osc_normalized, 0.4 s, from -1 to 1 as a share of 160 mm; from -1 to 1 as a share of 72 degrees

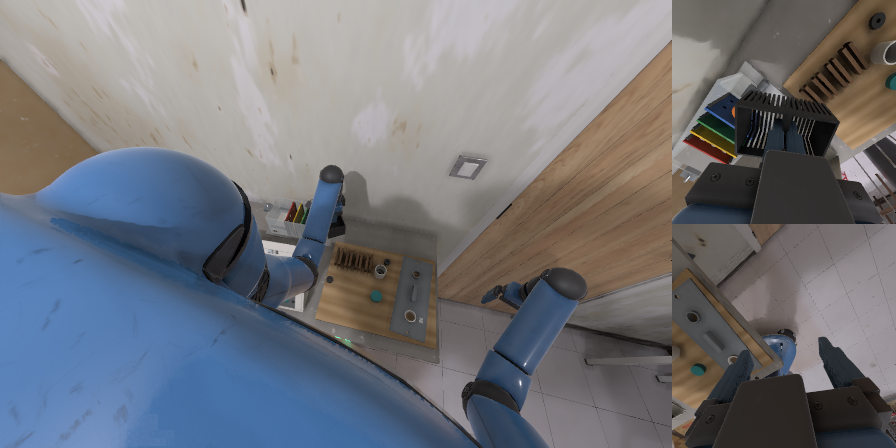R 547 -251 216, 0 0 -100, 0 -100 0, 94. L 500 384 210, -1 0 -100, -55 -84 1, 7. Base. Head 38 55. Camera 88 44 936, 45 35 -82, 62 -79 0

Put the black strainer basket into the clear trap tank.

[0.000, 0.000, 0.000, 0.000, 0.000, 0.000, -1.00, 0.015, 0.479, 0.004, -0.004, -0.001, -0.160, 0.99, 0.000, 0.000, 0.000, 0.000, 0.000]
